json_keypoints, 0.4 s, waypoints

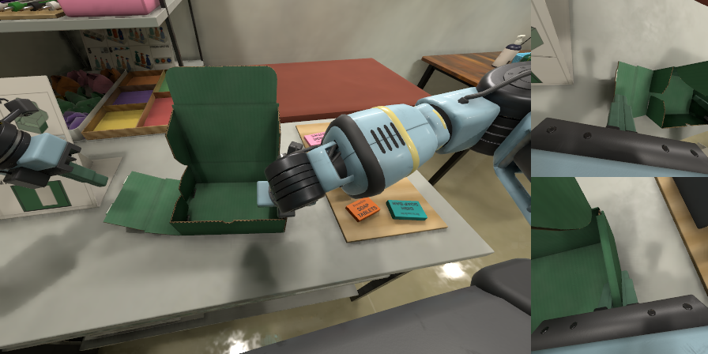R 480 -115 25, 47 -9 -88, -19 -98 0, 9. L 547 262 120, 23 -35 -91, -27 -92 28, 0. Base. Head -13 48. Camera 217 -17 423, 65 -15 -75, -22 -98 0
{"right": {"points": [424.6, -104.3, 130.2, 483.3, -100.3, 24.6, 477.7, -129.1, 24.5]}, "left": {"points": [518.7, 303.4, 229.2, 544.0, 252.7, 123.0, 549.4, 271.1, 117.3]}, "base": [0.0, 0.0, 0.000], "head": [-0.221, 0.842]}

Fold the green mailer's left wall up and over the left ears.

{"right": {"points": [424.4, -104.2, 129.7, 483.2, -101.7, 24.3, 478.2, -127.8, 24.2]}, "left": {"points": [515.3, 324.0, 169.0, 540.2, 272.5, 63.1, 545.6, 290.9, 57.3]}, "base": [0.0, 0.2, 0.000]}
